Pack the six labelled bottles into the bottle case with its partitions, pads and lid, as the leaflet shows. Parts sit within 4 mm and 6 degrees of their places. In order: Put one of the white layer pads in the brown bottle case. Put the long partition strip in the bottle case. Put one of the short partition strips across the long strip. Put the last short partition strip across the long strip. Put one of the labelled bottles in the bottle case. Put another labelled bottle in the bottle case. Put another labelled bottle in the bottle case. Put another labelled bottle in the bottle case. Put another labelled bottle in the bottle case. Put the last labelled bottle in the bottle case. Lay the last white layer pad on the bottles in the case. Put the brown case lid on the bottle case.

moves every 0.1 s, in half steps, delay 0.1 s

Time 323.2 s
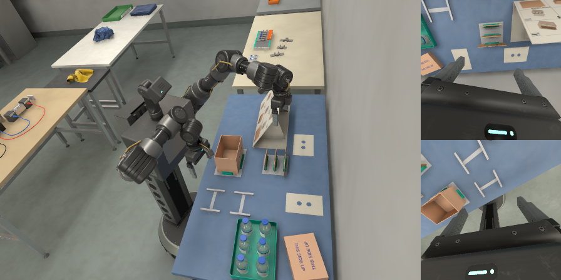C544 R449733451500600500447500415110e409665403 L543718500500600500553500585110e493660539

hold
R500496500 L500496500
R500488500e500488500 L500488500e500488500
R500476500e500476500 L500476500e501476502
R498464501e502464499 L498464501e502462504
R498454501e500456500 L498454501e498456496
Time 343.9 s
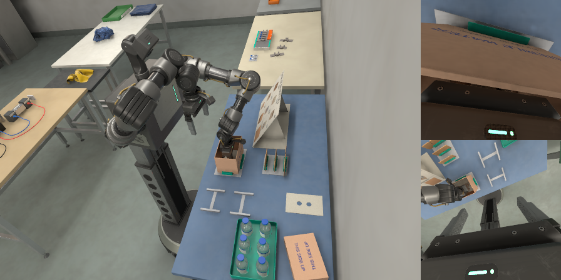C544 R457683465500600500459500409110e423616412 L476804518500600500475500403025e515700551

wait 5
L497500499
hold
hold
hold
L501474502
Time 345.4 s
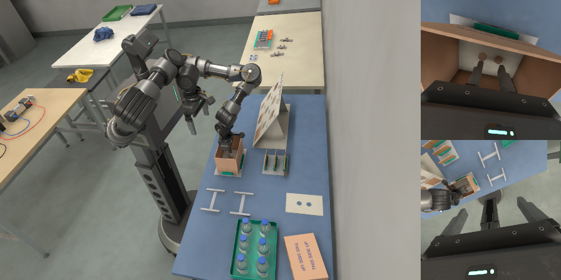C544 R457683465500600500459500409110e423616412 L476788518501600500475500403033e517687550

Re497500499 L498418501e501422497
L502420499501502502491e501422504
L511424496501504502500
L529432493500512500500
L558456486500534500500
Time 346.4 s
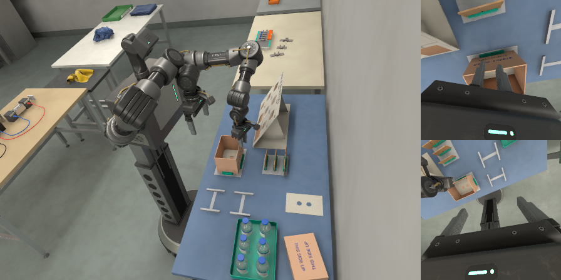C544 R457683465500600500459500409110e423615412 L499769512499600500432499427024e519667560

L622518468499578498500
L623518470499578498500
L625520471499576498500
L623520472499576498500e492530461
L619520471499574498500e490546455
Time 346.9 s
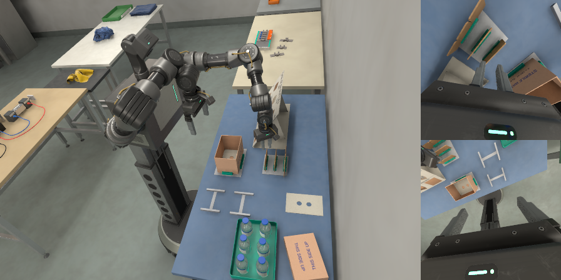C544 R457683465500600500459500409110e423615412 L528773505499600500402499481024e518668556

L609520472499570498500e489558451
L582528481499554498500e486560454
L548536487499534498500e487558464
L522536495
L506532498
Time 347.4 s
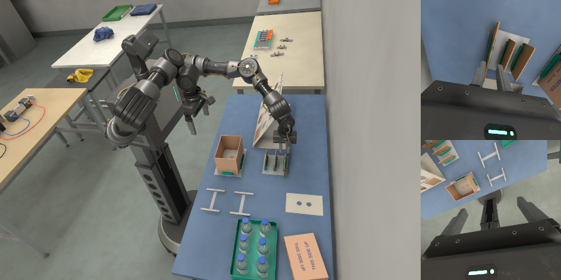C544 R457683465500600500459500409110e423615412 L548780500500600500403500524024e515682544

hold
L500508500500500500500
hold
hold
L497500499
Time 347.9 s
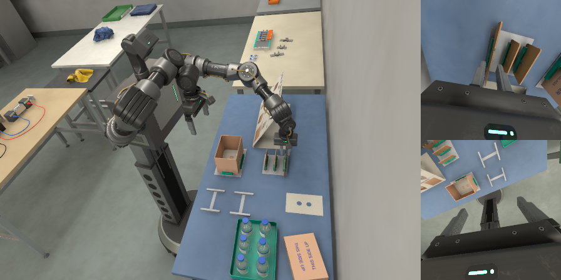C544 R457683465500600500459500409110e423615412 L549783500500600500403500525024e514684543

hold
L500502500
L500516500
L497534499
L497548499
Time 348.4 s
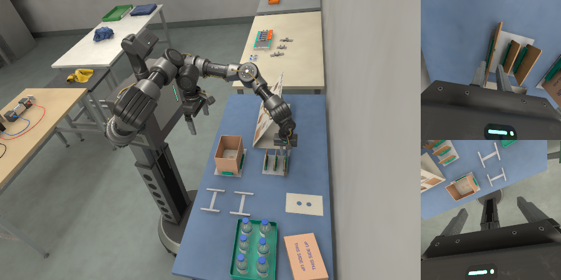C544 R457683465500600500459500409110e423615412 L548784500500600500403500525024e514685543

L497550499
L500540500e492540494
L500528500e493532498
L500514500e497520499
Le497506499
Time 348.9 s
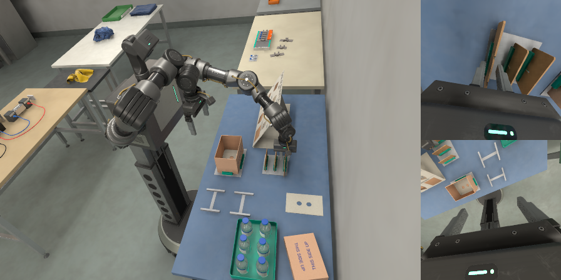C544 R457683465500600500459500409110e423616412 L548794500500600500403500525024e512694541

hold
hold
hold
L500500500500500500476
hold
hold
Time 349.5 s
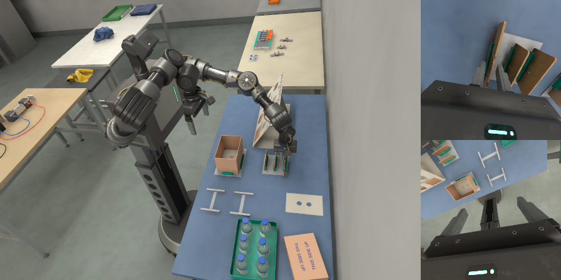C544 R457683465500600500459500409110e423616412 L548794499500600500403500525017e512695540

hold
hold
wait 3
L498476501
L498448501
L492426502
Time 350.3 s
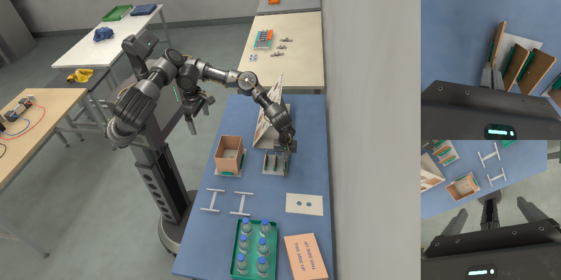C544 R457683465500600500459500409110e423616412 L548793499500600500403500525002e512694541

L483420505
L467410508500496500500
L454400512500492500500
L438398517501490502500
L427402521501490502500
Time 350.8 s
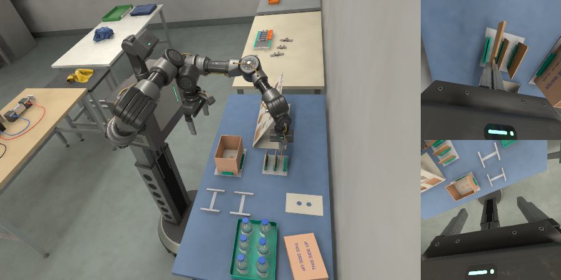C544 R457683465500600500459500409110e423616412 L542771501501600500402501522002e518674554

L415414523501490502500e505428551
L401428525501490502500e501430544
L389452528501490502500e501448535
L379472530501488502500e501468529
L377490530501488502500e496472514
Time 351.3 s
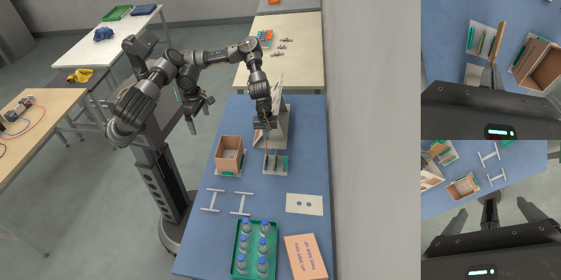C544 R457683465500600500459500409110e423615412 L520754507501600499401501514002e519661564

L375498531501490502500e494476500
L376500533501490504500e494484489
L372502532501490504500e495494478
L375504531501490502500
L385506528501492502500
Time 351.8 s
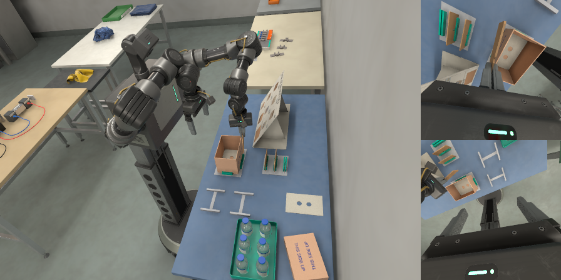C544 R457683465500600500459500409110e423615412 L494753514501600499400501506002e518657563

L410514520501492502500
L439524513
L471530507
L490526503
L500516500
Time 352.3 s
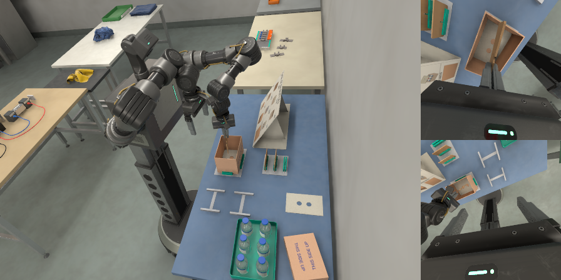C544 R456683465500600500459500409110e423615412 L475757518500600500400500501002e517662554

hold
hold
hold
hold
L501516497
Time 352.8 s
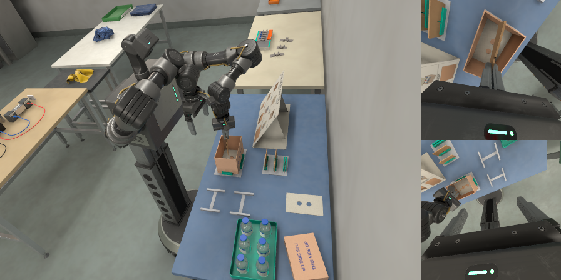C544 R457683465500600500459500409110e423615412 L475759518500600500400500501002e517663554

L503532497
L501544497500504500500
L502546499500510500500
L500554500500520500500
L500562500500528500500e502552493
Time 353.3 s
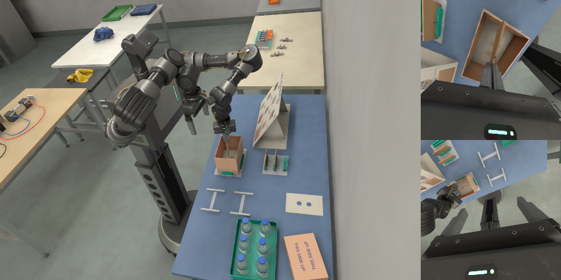C544 R457683465500600500459500409110e423615412 L476767518500600500400500505002e517672552

L500568500500530500500
L500570500499528498500
L501574502500518500500
L500570500
L501556502
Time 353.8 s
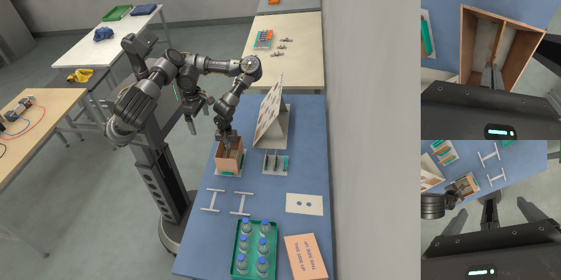C544 R457683465500600500459500409110e424615412 L476783518500600501403499525002e517686551

L499540503
L500526500
L500520500
hold
L500504500
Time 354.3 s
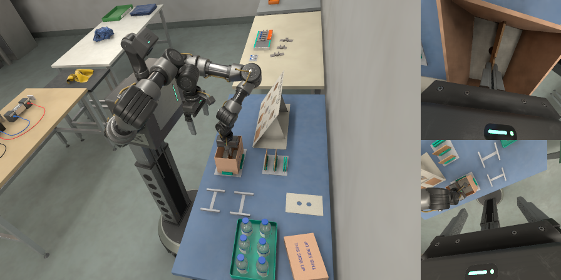C544 R457683465500600500459500409110e424615412 L476791518500600500403499525002e516692552

hold
hold
L498500501500500500514
L498500501500500500505
hold
hold
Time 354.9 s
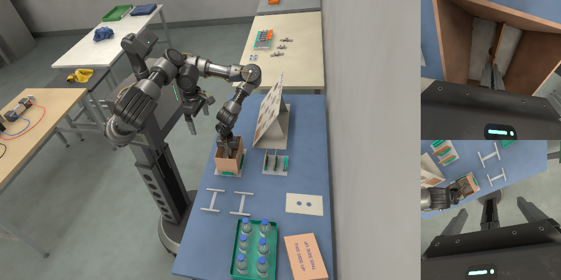C544 R457683465500600500459500409110e424615412 L476792518500600500403499525015e516692552

hold
hold
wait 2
L500500500499500498505
hold
L500500500500500500500
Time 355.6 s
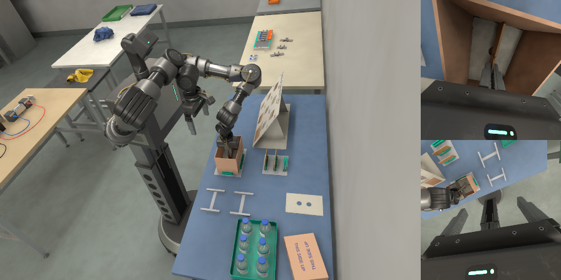C544 R457683465500600500459500409110e424615412 L476792518500600500403500525004e516692552

hold
hold
hold
L500500500500500500508
hold
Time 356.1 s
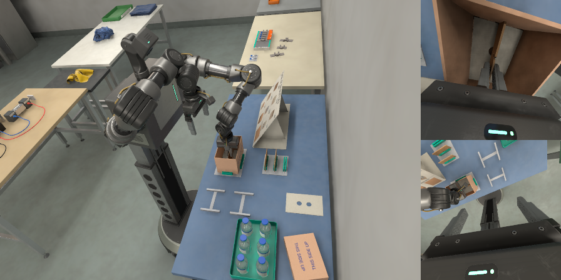C544 R457683465500600500459500409110e424615412 L476792518500600500403500525008e516693552

hold
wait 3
L501476502500500500506
L499450503
L498430501
L497424499
